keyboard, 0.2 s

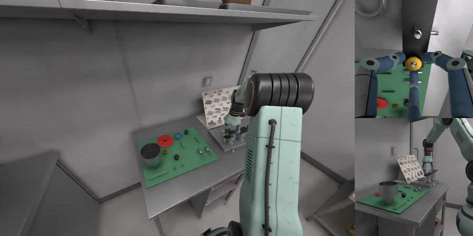R 319 528 544, 0 100 0, -10 0 -99, 34, tips 0 -25 146, 21 12 146, -21 12 146. Base. Camera 665, 0 60 80, 100 0 0

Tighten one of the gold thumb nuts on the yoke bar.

> q2 z2 middle -1 0 0
